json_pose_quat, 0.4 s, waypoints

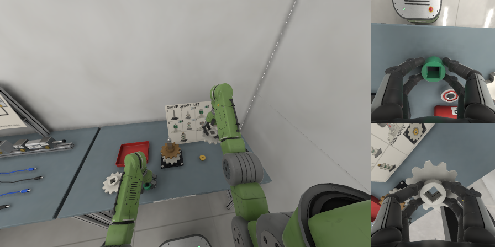R 562 -246 243, 0 -1 -100, -64 -77 1, 33, tips 19 -24 145, 18 25 146, -18 24 145, -18 -24 145. L 428 155 22, -1 0 -100, 0 100 0, 33, tips 19 25 146, 18 -24 146, -18 -24 146, -18 25 146. Base. Camera 115 -14 763, 72 -12 -68, -17 -99 0
{"right": {"position": [0.562, -0.246, 0.243], "rotation": [0.003, 0.940, -0.342, -0.001], "gripper": 0.033, "thumb": [0.019, -0.024, 0.145], "index": [0.018, 0.025, 0.146], "middle": [-0.018, 0.024, 0.145], "ring": [-0.018, -0.024, 0.145]}, "left": {"position": [0.428, 0.155, 0.022], "rotation": [0.003, -0.001, -1.000, 0.000], "gripper": 0.033, "thumb": [0.019, 0.025, 0.146], "index": [0.018, -0.024, 0.146], "middle": [-0.018, -0.024, 0.146], "ring": [-0.018, 0.025, 0.146]}, "base": [0.000, 0.000, 0.000]}

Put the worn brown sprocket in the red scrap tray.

{"right": {"position": [0.562, -0.246, 0.244], "gripper": 0.019, "thumb": [0.018, 0.004, 0.133], "index": [0.020, -0.015, 0.125], "middle": [-0.016, -0.014, 0.126], "ring": [-0.016, 0.014, 0.126]}, "left": {"position": [0.489, 0.135, 0.150], "gripper": 0.051, "thumb": [0.019, 0.034, 0.147], "index": [0.018, -0.034, 0.147], "middle": [-0.018, -0.034, 0.147], "ring": [-0.018, 0.034, 0.147]}}
